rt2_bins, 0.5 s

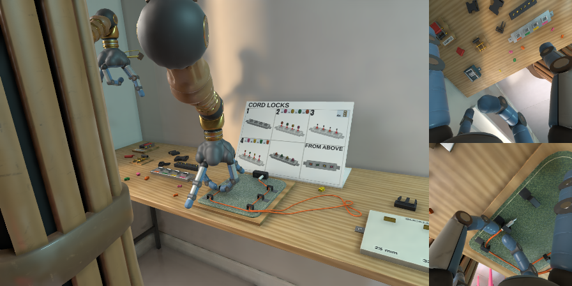R 440 -121 22, 2 -1 -100, -30 -95 0, 17, tips 0 -18 163, 143 0 161, 0 18 163, -146 0 158. L 578 342 344, 0 0 -100, 0 -100 0, 195, tips 0 110 179, 144 0 159, 0 -110 179, 26 0 114. Base. Camera -325 -431 419, 89 36 -27, 36 -93 -8

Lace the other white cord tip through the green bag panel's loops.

0 134 126 136 128 128 121 233 128 128 128 128 128 128 128 128 128 128 128 128 128 128 128 128 128 128 0 128 128 128 128 128 128 128 128 128 128 128 128 128 128 128
